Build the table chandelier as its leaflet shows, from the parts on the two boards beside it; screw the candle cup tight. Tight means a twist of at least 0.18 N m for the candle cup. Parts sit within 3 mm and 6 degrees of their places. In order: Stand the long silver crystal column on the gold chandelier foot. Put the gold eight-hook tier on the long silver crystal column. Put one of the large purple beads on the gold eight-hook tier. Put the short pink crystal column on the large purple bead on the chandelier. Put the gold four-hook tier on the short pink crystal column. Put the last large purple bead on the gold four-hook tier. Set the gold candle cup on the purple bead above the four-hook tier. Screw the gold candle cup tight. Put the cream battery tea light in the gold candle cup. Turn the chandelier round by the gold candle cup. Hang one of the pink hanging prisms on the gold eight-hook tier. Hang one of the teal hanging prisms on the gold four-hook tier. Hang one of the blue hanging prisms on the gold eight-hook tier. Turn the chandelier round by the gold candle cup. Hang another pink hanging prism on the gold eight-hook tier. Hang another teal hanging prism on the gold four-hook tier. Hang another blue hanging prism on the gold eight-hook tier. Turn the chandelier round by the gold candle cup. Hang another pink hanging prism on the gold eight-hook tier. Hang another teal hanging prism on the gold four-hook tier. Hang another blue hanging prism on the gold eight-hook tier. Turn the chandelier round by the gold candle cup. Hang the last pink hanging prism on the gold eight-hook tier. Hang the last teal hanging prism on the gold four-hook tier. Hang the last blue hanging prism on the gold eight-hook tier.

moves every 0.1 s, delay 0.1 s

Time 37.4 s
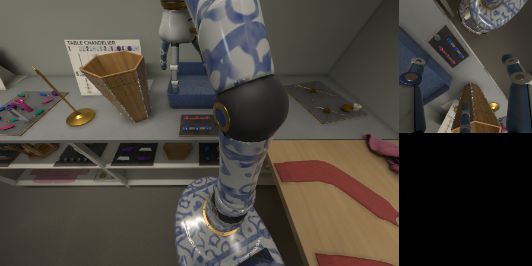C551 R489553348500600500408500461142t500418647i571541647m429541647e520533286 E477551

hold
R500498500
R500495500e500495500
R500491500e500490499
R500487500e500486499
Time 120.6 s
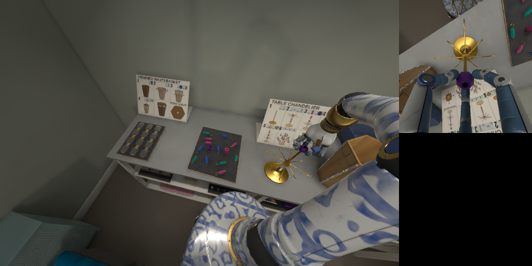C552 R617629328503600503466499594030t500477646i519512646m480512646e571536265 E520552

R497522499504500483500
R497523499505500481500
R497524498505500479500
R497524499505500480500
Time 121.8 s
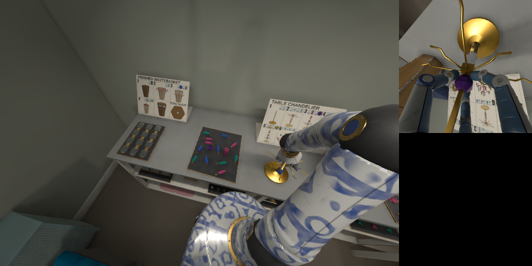C552 R616659328547587515467502594029t500478646i515510645m478513647e567538275 E520552

hold
Ri501501501m510495496
R500500500
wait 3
R499500500m508495496
R499501500500501500500t500501500m503498499
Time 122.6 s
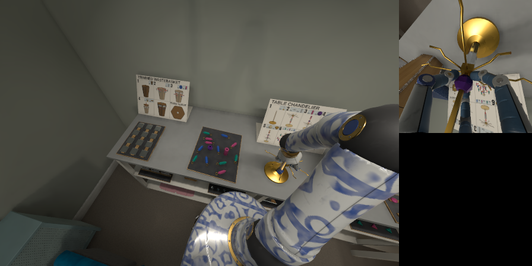C552 R616659328547587515467502594028t500478646i515510645m478513647e567539276 E520552

Rt500499500i501500500m500501500
R499500499i502501500m500501500
R500496499t500498500m499501500
R500490500t500497500i504502501m499501500
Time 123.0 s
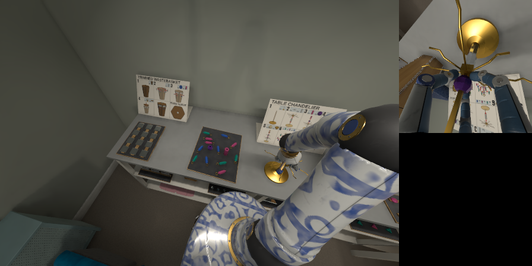C552 R616659328547587515467502595031t500476646i515510644m476514647e567539276 E520552

R502481501500503501500t500495500i506503501m497501500
R504475502499508504500t500490500i512506501m493504499
R509477504499518510500i512506501m494503499
R513484506499527515500i510505500m496502499
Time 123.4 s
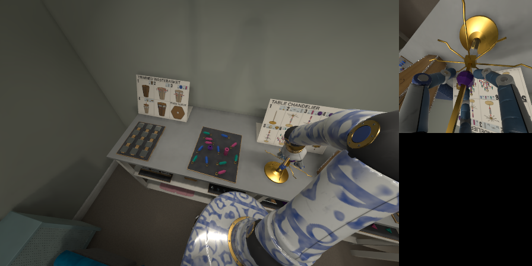C552 R617651328545589510476501597045t500469646i524515646m472516647e565537271 E520552

R517489506500531519500i505502501
R520491503502532519500
R523493499504531518500
R523496496505529516500m501500500
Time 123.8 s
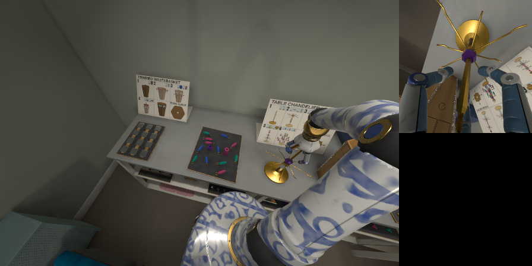C552 R624646329520598496522500597055t500465646i531518647m469518646e574540273 E520552

R519499494505523512500
R514500494505517509500
R509500496503510505500
R505500498501505502500
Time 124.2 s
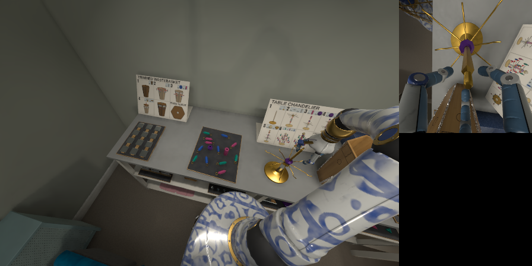C552 R631645327501600499552500585054t500465646i531518647m470518646e583544273 E520552

hold
hold
hold
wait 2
R501500496i498499499m501499500
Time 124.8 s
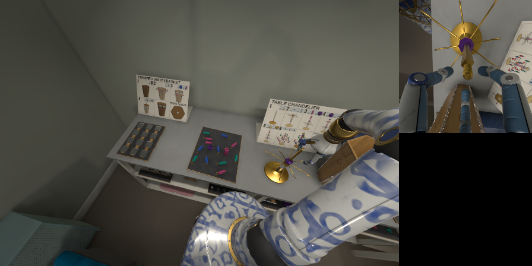C552 R631645327501600499554500584054t500465646i531518647m470518646e584544273 E520552

R503501491t500504499i494496498m505497498
R505503483501500501500t500501500i498499500m501499500
R507507478t500506501i495497501m505497501
R507519479t500510501i493496501m507496501
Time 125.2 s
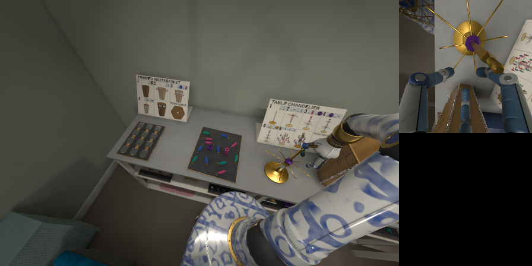C552 R633647322500600500554500584048t500467646i527516646m472516646e585543271 E520552

R505531484500499500500t500502500i496498499m504498499
R503535492t500501500i498499500m501499500
R501532498t500501500i499500500m501500500
R501521502500499500500t500506499i495497499m504497499
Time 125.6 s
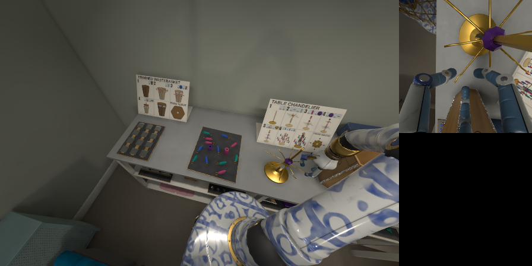C552 R635659316499600500553500585038t500472647i523513646m477514646e589546271 E520552

R502510503500497500500t500502500i498499500m501499500
R502503504500497499500t500501500m501499500
R502501503500497499500t500504499i496497499m505498499
R501500502500498500500t500500501i500499500m500501500
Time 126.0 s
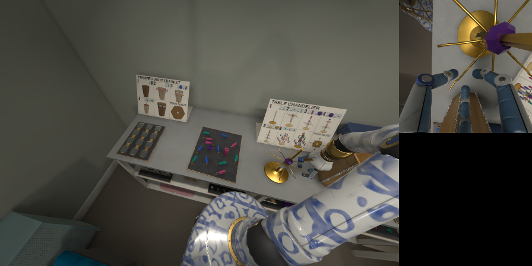C552 R636664318500600500550500586033t500476646i520512646m479512646e592549274 E520552

R501500501t500503499i496497499m504498499
Rt500499501i501501501m499500501
hold
hold
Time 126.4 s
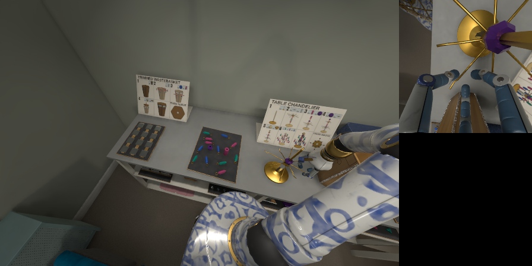C552 R636664318499600500549500587029t500477647i519511646m481511646e593549274 E520552

R500499500
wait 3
R501500501
R501500502
R501500502
hold
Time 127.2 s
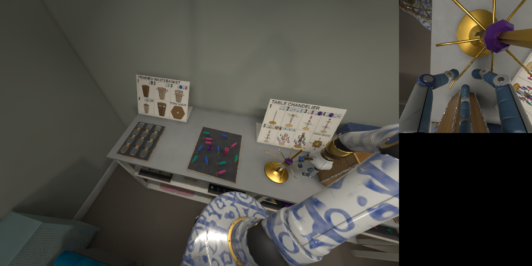C552 R636664319500600500549500587030t500477647i519511647m480511646e593549274 E520552

hold
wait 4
R500500501
hold
hold
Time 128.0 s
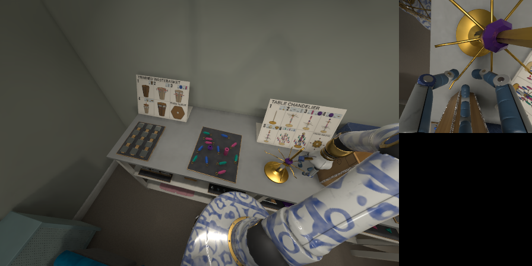C552 R636664319500600500549500587030t500477647i519511647m480511646e593549274 E520552

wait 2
R499496498
R499492497
R500489496
R503487496
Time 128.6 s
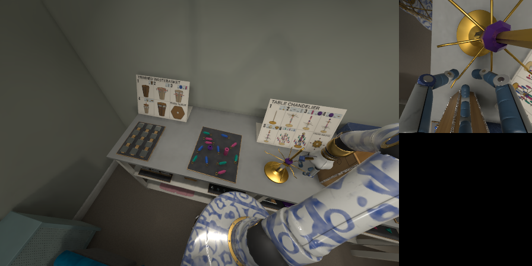C552 R636662319500600500549500587030t500477647i519511647m480511646e592548274 E520552

R511478492
R515469487t500499500i501501500m499501500
R504465483500503500500
R487465481500507500500t500498500i502501500m498501500
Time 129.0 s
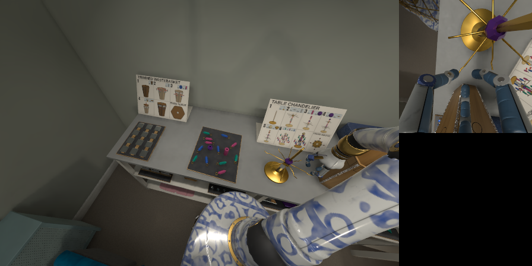C552 R640653315500600500549500587030t500477647i520511647m480511647e589546270 E520552

R466470485500510500500i502501500m498501500
R450475490500512501500t500498500i502501500
R441481495499513501500t500498500i503501500m498501500
R438486500499513501500i502501500
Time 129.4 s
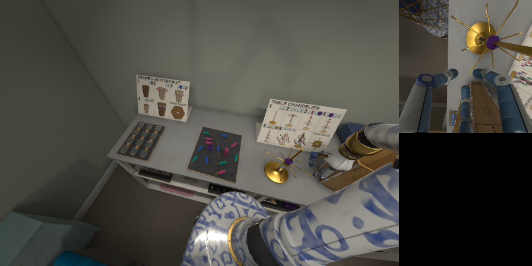C552 R627640308500600501561499580035t500475647i521513647m478513647e574537262 E520552

R441497511499514501500t500497500i503502500m497502500
R444508521500514501500t500498500i502501500m498501500
R449518530500513501500t500497500i502501500m497501500
R453524534500513501500i502501500m498501500
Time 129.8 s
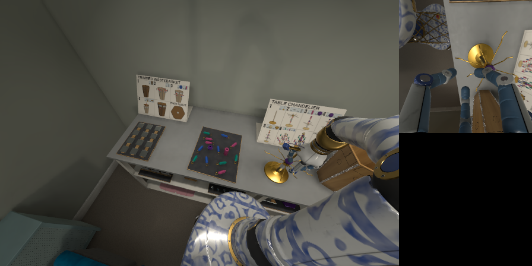C552 R602638312501600500576499565041t500472647i524514647m476514647e559532257 E520552

R454527537500513501500t500498500i502501500m498501500
R455527537500513501500i502501500e514509528
R455528537501512501500t500498500i502501500m498501500
R456528537501512501500
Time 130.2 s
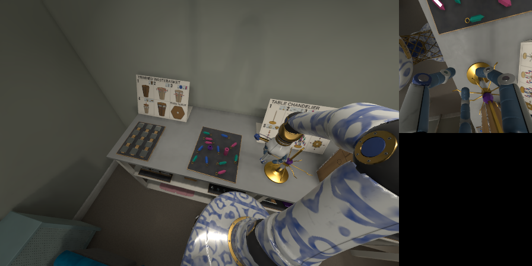C552 R582649327501600499587500550045t500469647i526515647m474515647e563535267 E520552

R455527537501513501500t500498500i502501500m498501500
R455527537501513500500
R455528537501512500500t500498500i502501500m498501500
R456527535501512500500
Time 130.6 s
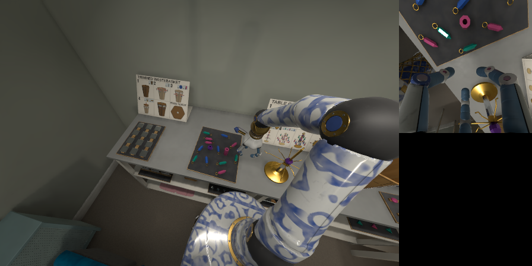C552 R563660343501600499595500532049t500467647i528516647m472516647e564542284 E520552

R462523530501510500500t500498500m499501500
R469519524502508501500i501501500m499501500
R481512516502505501500
R490506508501503500500
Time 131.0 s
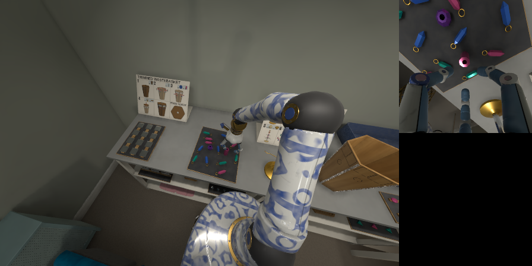C552 R547670356500600499598500517053t500465647i530517647m470517647e558550299 E520552

R496503503
hold
hold
hold
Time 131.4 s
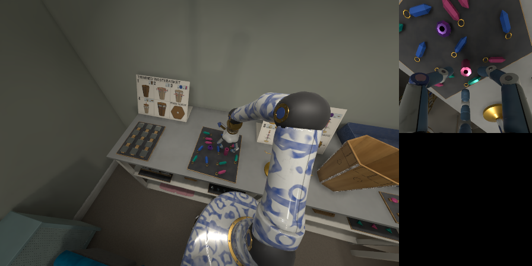C552 R544672358500600500599500515054t500465647i530517647m470517647e556552301 E520552

hold
R500504500
R500510500
R500518500
R500524500t500504500i497498500m503498500
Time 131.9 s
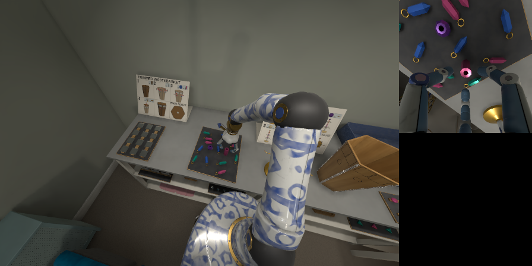C552 R544674358500600500599500515054t500465647i530517647m470517647e556553303 E520552

R500523500t500504499i496498499m503498499
R500517499t500507498i492495498m507496498
R500510499t500503500i497498500m503498500
R500505500t500502500i497498500m503499500
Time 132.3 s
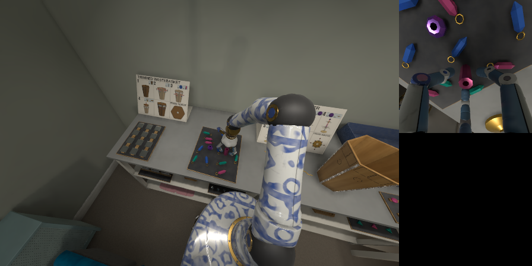C552 R544683358500600500599500515046t500469646i526515646m473515646e555558307 E520552

Rt500500501i501501501m500500501
R500500500
Rt500502500i498499500m501499500
Rt500508500i493496500m506496500
Rt500512500i490494500m510494500
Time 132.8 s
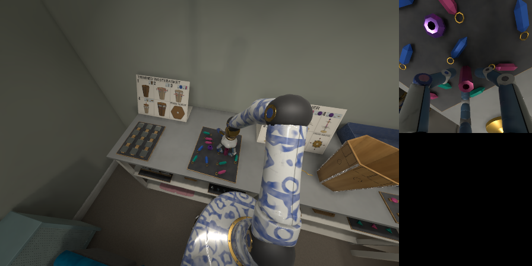C552 R544685358500600500599500515041t500472647i525514647m475514646e555559308 E520552

Rt500510500i491495500m510495500
Rt500503498i495497498m505498498
Rt500505497i492495496m508496496
Rt500506497
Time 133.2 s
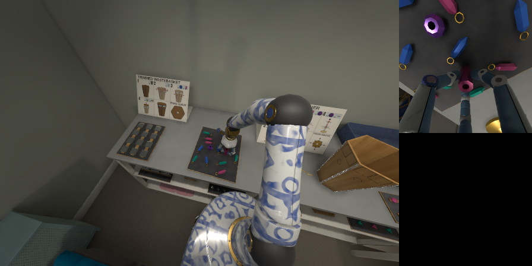C552 R544685358500600500599500515023t500481647i517510647m482510647e555559308 E520552

Rt500505498i494497497m506497497
Rt500503499i495498498m504498498
hold
hold
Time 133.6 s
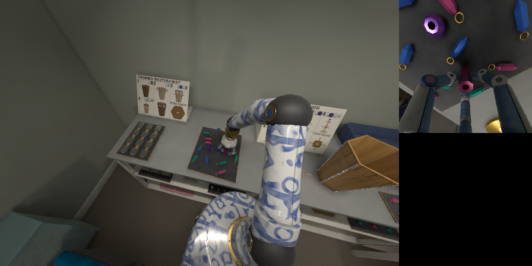C552 R544685358500600500599500515022t500482646i516509646m483510646e555559308 E520552

R500495500m505497498
R501488499
R504477498500502501500e508487487
R510467495500505501500e510481480
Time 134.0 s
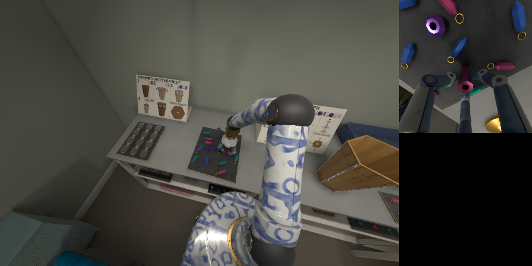C552 R544682358500600500599500515022t500482646i516509646m482510646e555557307 E520552

R522460489500511500500e509476472
R531457485499516500500i494497497m506497497e508475466
R536457482499518500500t500504498i493496497m507496497
R538457481499519500500t500505498
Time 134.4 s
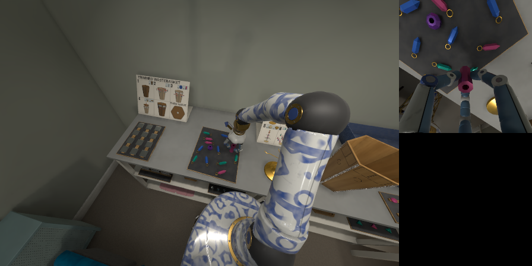C552 R553666354500600501600500500022t500482646i516509646m482510646e560547295 E520552

R538457481499519500500
R538457482499519500500
R538457482499519500500
R538457481499519500500
